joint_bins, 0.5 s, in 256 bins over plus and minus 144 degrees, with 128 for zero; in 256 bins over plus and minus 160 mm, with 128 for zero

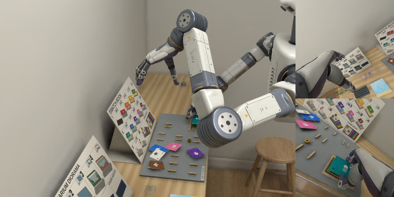R joints 0 78 -43 101 35 -19 51, 421 -435 52, -1 9 -100, 100 2 -1, 33, tips 16 14 112, 16 78 111, 6 45 62, -10 42 56, -22 42 51. L joints 81 45 -36 111 65 -115 45, 519 247 548, 0 0 -100, -100 0 0, 96, tips 15 12 123, 21 -106 124, 4 -106 125, -13 -107 122, -28 -104 102. Torso joints 831. Base. Camera 329 1364 1015, 18 -89 -42, -98 -19 -2

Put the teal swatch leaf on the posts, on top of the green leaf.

129 128 126 127 126 128 130 45 128 128 128 128 128 128 128 128 128 128 128 128 128 128 128 128 128 128 128 128 128 128 255 128 128 128 128 128 128 128 128 128 128 128 128 128 128 128 128 128 128 128
